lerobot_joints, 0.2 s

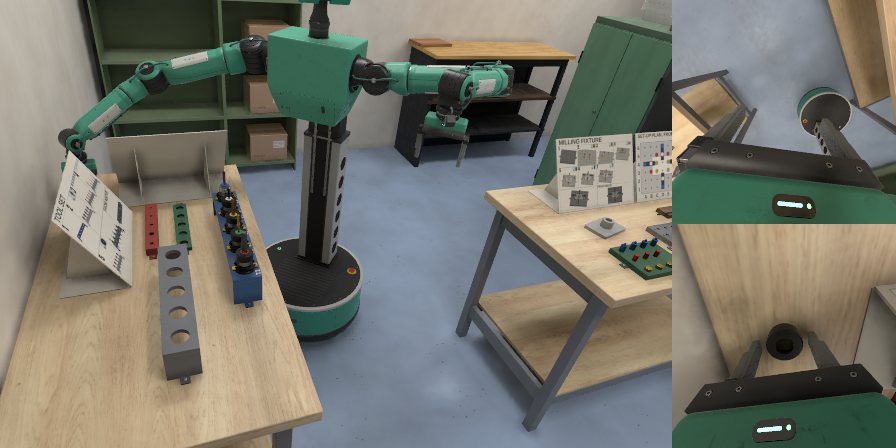R joints 64 58 -98 40 -74 61 -70, 573 -714 19, 0 1 -100, -74 67 1, 68. L joints 8 99 3 108 103 -98 19, 437 547 424, 0 0 -100, 0 -100 0, 110. Torso joints 749. Base. Camera 1658 649 960, -79 -25 -56, -36 93 9
{"right_j1.pos": 64.3, "right_j2.pos": 58.0, "right_j3.pos": -98.3, "right_j4.pos": 39.6, "right_j5.pos": -73.8, "right_j6.pos": 60.8, "right_j7.pos": -69.8, "right_grip.pos": 62, "left_j1.pos": 8.3, "left_j2.pos": 99.3, "left_j3.pos": 3.4, "left_j4.pos": 108.0, "left_j5.pos": 102.5, "left_j6.pos": -98.2, "left_j7.pos": 18.5, "left_grip.pos": 100, "t1.pos": 748.6, "forward.pos": 0.0, "left.pos": 0.0, "turn_left.pos": 0.0}

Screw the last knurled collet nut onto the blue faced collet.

{"right_j1.pos": 64.3, "right_j2.pos": 57.9, "right_j3.pos": -98.3, "right_j4.pos": 39.4, "right_j5.pos": -73.8, "right_j6.pos": 60.9, "right_j7.pos": -69.8, "right_grip.pos": 26, "left_j1.pos": 8.3, "left_j2.pos": 99.3, "left_j3.pos": 3.5, "left_j4.pos": 108.0, "left_j5.pos": 102.6, "left_j6.pos": -98.2, "left_j7.pos": 18.5, "left_grip.pos": 100, "t1.pos": 748.6, "forward.pos": -0.1, "left.pos": -0.1, "turn_left.pos": 0.0}
